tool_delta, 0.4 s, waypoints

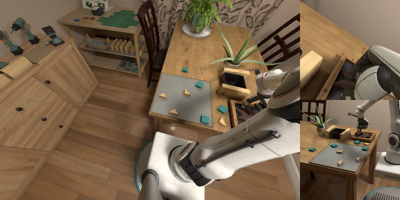R 647 600 313, -4 99 10, 96 6 -27, 14, tips 21 41 177, 22 90 178, 9 64 89, -14 60 80, -31 59 72. Base. Camera 669, 0 85 52, 100 0 0

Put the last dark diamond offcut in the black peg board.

R495501503499499501486t503520494i502484495m500499500r500500500l501499501
